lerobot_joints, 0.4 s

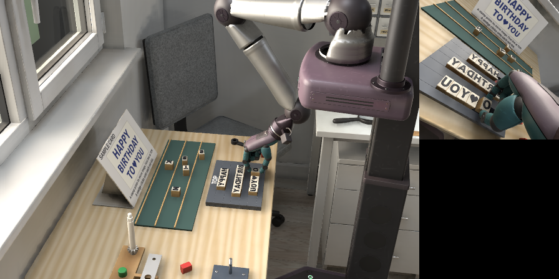R joints 20 98 -6 122 -21 -75 -13, 280 -38 37, 0 0 -100, 99 14 0, 11, tips 15 28 124, 15 64 125, 7 45 62, -10 43 56, -22 42 50. Torso joints 912. Base. Camera 11 1352 986, 25 -82 -51, -96 -29 0
{"j1.pos": 19.6, "j2.pos": 97.8, "j3.pos": -5.5, "j4.pos": 121.5, "j5.pos": -21.1, "j6.pos": -75.5, "j7.pos": -13.2, "grip.pos": 12, "thumb_x.pos": 14.8, "thumb_y.pos": 28.3, "thumb_z.pos": 124.0, "index_x.pos": 15.1, "index_y.pos": 64.1, "index_z.pos": 125.0, "middle_x.pos": 6.9, "middle_y.pos": 45.3, "middle_z.pos": 62.3, "ring_x.pos": -10.3, "ring_y.pos": 43.1, "ring_z.pos": 55.6, "little_x.pos": -21.9, "little_y.pos": 41.8, "little_z.pos": 50.4, "t1.pos": 911.9, "forward.pos": 0.0, "left.pos": 0.0, "turn_left.pos": 0.0}

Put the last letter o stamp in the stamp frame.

{"j1.pos": 19.7, "j2.pos": 98.9, "j3.pos": -5.0, "j4.pos": 120.5, "j5.pos": -20.2, "j6.pos": -75.5, "j7.pos": -13.3, "grip.pos": 0, "thumb_x.pos": 15.9, "thumb_y.pos": 42.4, "thumb_z.pos": 120.2, "index_x.pos": 17.1, "index_y.pos": 51.3, "index_z.pos": 121.2, "middle_x.pos": 6.9, "middle_y.pos": 45.3, "middle_z.pos": 62.3, "ring_x.pos": -10.5, "ring_y.pos": 43.4, "ring_z.pos": 55.5, "little_x.pos": -21.5, "little_y.pos": 41.8, "little_z.pos": 50.3, "t1.pos": 911.9, "forward.pos": -0.1, "left.pos": 0.2, "turn_left.pos": 0.0}
